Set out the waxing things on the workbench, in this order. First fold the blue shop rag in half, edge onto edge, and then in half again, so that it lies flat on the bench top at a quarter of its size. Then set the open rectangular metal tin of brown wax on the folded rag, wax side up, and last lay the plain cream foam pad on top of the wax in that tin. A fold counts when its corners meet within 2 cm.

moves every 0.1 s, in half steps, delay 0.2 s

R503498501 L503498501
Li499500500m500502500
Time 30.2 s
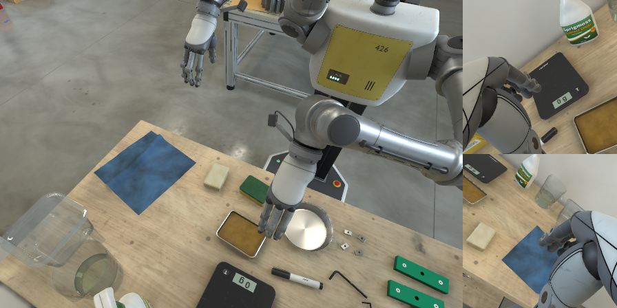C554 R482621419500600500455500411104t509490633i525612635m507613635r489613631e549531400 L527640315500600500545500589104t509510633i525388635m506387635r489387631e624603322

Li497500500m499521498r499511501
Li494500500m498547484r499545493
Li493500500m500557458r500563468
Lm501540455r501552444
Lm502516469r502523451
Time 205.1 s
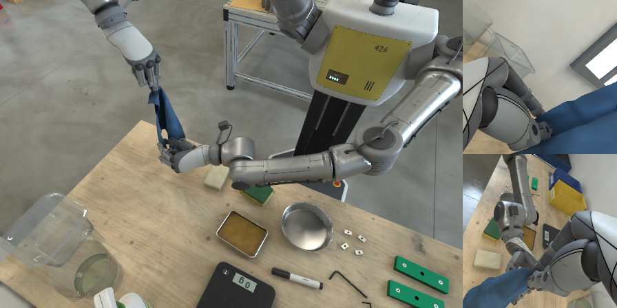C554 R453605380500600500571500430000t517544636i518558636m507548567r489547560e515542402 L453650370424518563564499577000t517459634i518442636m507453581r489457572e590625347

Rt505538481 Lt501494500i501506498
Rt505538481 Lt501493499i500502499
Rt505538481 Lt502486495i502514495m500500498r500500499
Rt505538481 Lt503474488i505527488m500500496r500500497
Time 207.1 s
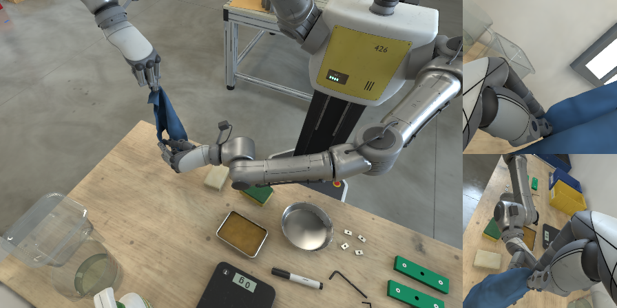C554 R453605380500600500571500430000t517544636i518558636m507548567r489547560e515542402 L453650370424518563564499577000t517457635i518443636m507452567r489453560e590625347

Rt505538481 Lt504465482
Rt505538481 Lt504465482
Rt505538481 Lt504465482
Rt505538481 Lt504465483
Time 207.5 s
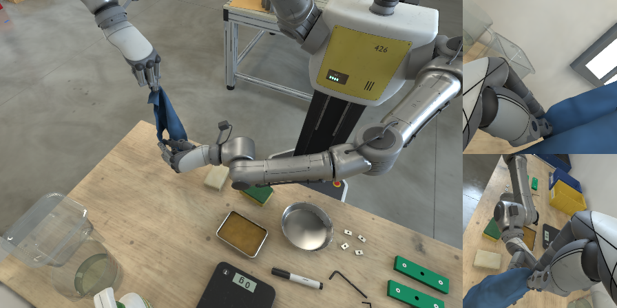C554 R453605380500600500571500430000t517544636i518558636m507548567r489547560e515542402 L453650370424518563564499577000t517457635i518443636m507452567r489453560e590625347

Rt505538481 Lt504465483
Rt505538481 Lt504465482
Rt505538481 Lt504465482
R495500504500502500500t505538481 L509492505t504465483
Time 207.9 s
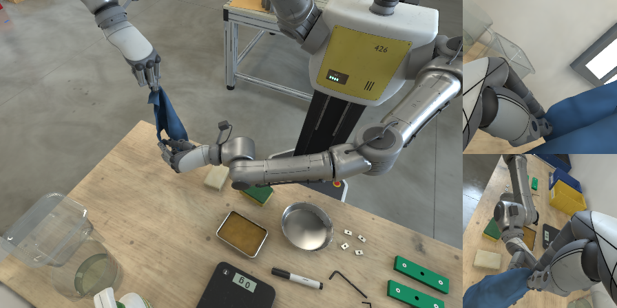C554 R453605380500600500571500430000t517544636i518558636m507548567r489547560e515542402 L453650370424518563564499577000t517457635i518443636m507452567r489453560e590625347

R481502511500504500500t505538481 L509486505497500499500t504465482
R467504519500504500500t505538481 L510478509497500497500t504465482e499478494
R454504524500506500500t505538481 L510472509496500495500t504465482e492444492
R444508526500508500500t505538481 L512464502492500492500t504465483e491410493
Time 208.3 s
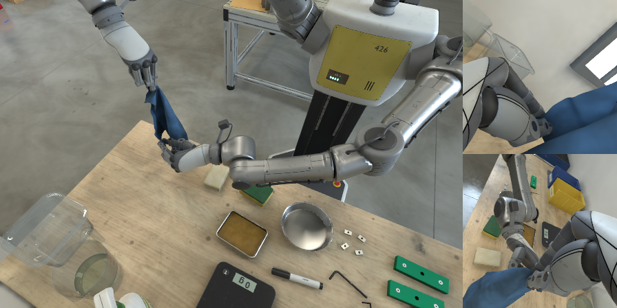C554 R450606381500600500570500429000t517544636i518558636m507548567r489547560e513543403 L453649369424519563564500577000t517457635i518443636m507452567r489453560e590625347

R438512529500510500500t505538481 L515450500489500489500t504465483e493398494
R438514527500514500500t505538481 L517438495485500485500t504465482e500386500
R440516522499516503500t505538481 L520428496486500482500t504465482e501382508
R450520515499516503500t505538481 L519420494485498480500t504465482e503382518
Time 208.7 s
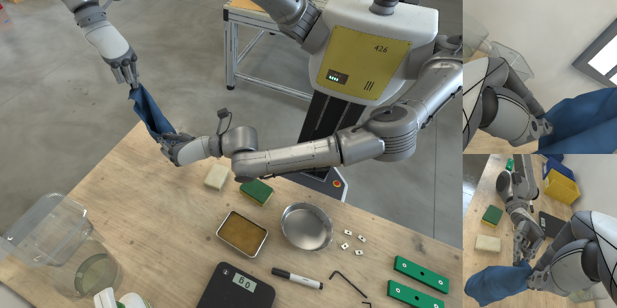C554 R435609387501600501564500424000t517544636i518558636m507548567r489547560e499549409 L455640368426530561564500577000t517457635i518443636m507452567r489453560e589600346

R464522507499516503500t505538481 L519418494482498479500t504465483
R480526500499516503500t505538481 L517418495482498477500t504465483
R492528492501516502500t505538481 L515416494482498477500t504465482
R502526488500516500500t505538481 L513418494482500477500t504465482
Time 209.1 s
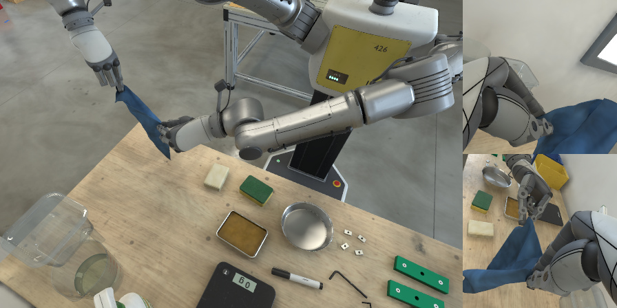C554 R426613389500600500556500417000t517544636i518557636m507548567r489547560e492553412 L457626366430545556563500578000t517457635i518443636m507452567r489453560e590580349

R509522485498516501500t505538481 L511416495482500479500t504465482
R514518487499516503500t505538481 L507422497483500481500t504465483
R516514491501514502500t505538481e514510477 L506434499487500484500t504465483
R515510494500510500500t505538481e510514478 L506450499490500487500t504465482
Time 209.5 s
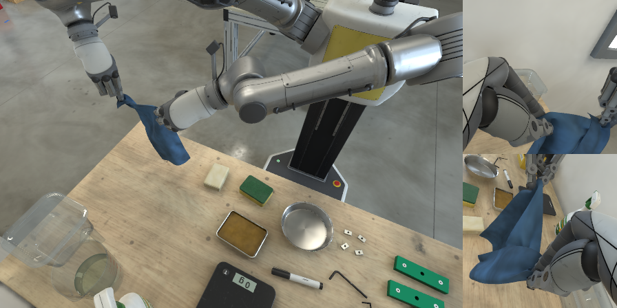C554 R427620386500600500545500411000t517544636i518557636m507548567r489547560e494555408 L459608364439563548562500578000t517457635i518443636m507452567r489453560e593562356

R511506495500508500500t505538481 L504464500492500491500t504465482
R507504497t504534484i507467483m500500501r500500501 L504476500t504465483
R504502500t501517492i503483492m500499505r500498505 Lt504465483
Rt499496498i499507500m500498508r500499507 L506492499t504464482
